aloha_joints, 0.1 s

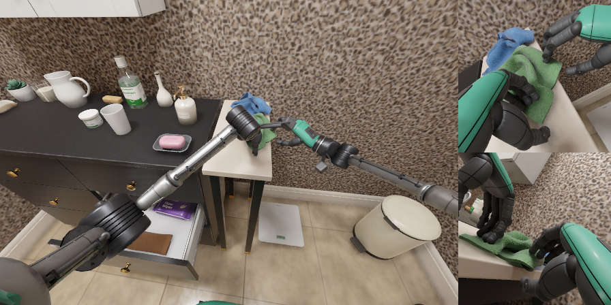R joints 70 37 -85 61 22 38 54, 672 -85 865, 43 70 -57, 39 42 82, 38, tips 15 21 124, 21 73 125, 4 74 125, -12 74 122, -28 76 109. L joints 51 11 -46 93 11 -80 50, 600 -10 868, 11 -13 -99, -99 -1 -11, 44, tips 15 -17 124, 21 -76 125, 4 -77 125, -13 -73 122, -28 -75 110. Torso joints 220. Base. Head 8 36. Camera 152 12 1273, 70 11 -70, 14 -99 -2
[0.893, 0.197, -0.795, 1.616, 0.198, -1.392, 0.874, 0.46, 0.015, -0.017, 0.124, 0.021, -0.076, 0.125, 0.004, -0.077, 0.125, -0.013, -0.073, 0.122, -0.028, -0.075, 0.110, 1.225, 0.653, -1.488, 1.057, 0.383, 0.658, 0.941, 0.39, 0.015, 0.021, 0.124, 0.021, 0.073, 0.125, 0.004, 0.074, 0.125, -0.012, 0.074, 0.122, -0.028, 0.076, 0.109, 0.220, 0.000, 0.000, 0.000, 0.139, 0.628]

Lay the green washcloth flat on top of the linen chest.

[0.897, 0.193, -0.796, 1.601, 0.198, -1.385, 0.871, 0.14, 0.017, -0.044, 0.118, 0.020, -0.063, 0.123, 0.004, -0.070, 0.124, -0.013, -0.072, 0.122, -0.028, -0.073, 0.110, 1.226, 0.653, -1.488, 1.058, 0.383, 0.658, 0.942, 0.39, 0.015, 0.021, 0.124, 0.021, 0.073, 0.125, 0.004, 0.074, 0.125, -0.012, 0.075, 0.122, -0.028, 0.077, 0.109, 0.220, 0.000, 0.000, 0.000, 0.138, 0.628]
